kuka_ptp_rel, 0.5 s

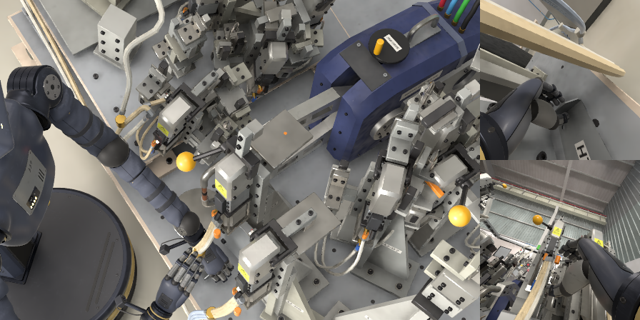R joints 35 42 -73 86 -146 -58 -155, 502 -48 429, 38 92 -7, 13 3 99, 76, tips 15 1 124, 21 92 125, 4 93 125, -12 93 121, -28 94 107. L joints 24 3 -41 41 39 -17 -41, 549 48 26, 21 7 -98, -66 74 -8, 24, tips 15 -28 125, 21 -66 126, 4 -67 125, -12 -67 122, -28 -69 109. Torso joints 510. Camera 694 -549 2157, -6 42 -91, 98 19 2

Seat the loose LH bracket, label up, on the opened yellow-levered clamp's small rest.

R: GRIP(75.9)
L: GRIP(4.7)
L: SET_thumb({thumb_x 0.2, thumb_y -7.3, thumb_z 0.0})
L: SET_index({index_x 0.0, index_y 9.3, index_z 0.1})
L: SET_middle({middle_x 0.0, middle_y 7.0, middle_z 0.1})
L: SET_ring({ring_x 0.0, ring_y 7.7, ring_z 0.1})
L: SET_little({little_x -0.2, little_y 9.0, little_z 0.1})
